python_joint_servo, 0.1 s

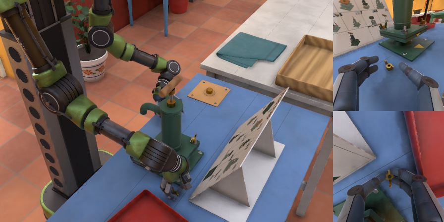R joints -4 15 64 39 -64 106, 576 -128 778, 0 0 -100, -42 -91 0, 8, tips 0 -13 144, 12 11 146, -12 12 146. L joints 39 -16 76 58 -103 -38, 370 172 802, 76 -58 -27, -64 -74 -21, 44, tips 0 31 146, 12 -30 146, -12 -30 147. Torso joints 710. Base. Camera 953 -737 1737, -43 64 -64, 84 55 -1
right.servo_j([-0.063, 0.268, 1.122, 0.677, -1.113, 1.849])
right.gripper.move(0.008)
right.move_thumb(0.000, -0.013, 0.144)
right.move_index(0.012, 0.011, 0.146)
right.move_middle(-0.012, 0.012, 0.146)
left.servo_j([0.688, -0.280, 1.328, 1.007, -1.791, -0.661])
left.gripper.move(0.044)
left.move_thumb(0.000, 0.031, 0.146)
left.move_index(0.012, -0.030, 0.146)
left.move_middle(-0.012, -0.030, 0.147)
torso.move(0.710)
base.move(0.000, 0.000, 0.000)

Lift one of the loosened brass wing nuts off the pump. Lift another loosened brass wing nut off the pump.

right.servo_j([-0.063, 0.267, 1.123, 0.677, -1.113, 1.849])
right.gripper.move(0.000)
right.move_thumb(0.000, -0.005, 0.141)
right.move_index(0.012, 0.004, 0.143)
right.move_middle(-0.012, 0.004, 0.143)
left.servo_j([0.644, -0.315, 1.400, 1.023, -1.754, -0.534])
left.gripper.move(0.033)
left.move_thumb(0.000, 0.025, 0.146)
left.move_index(0.012, -0.026, 0.147)
left.move_middle(-0.012, -0.025, 0.147)
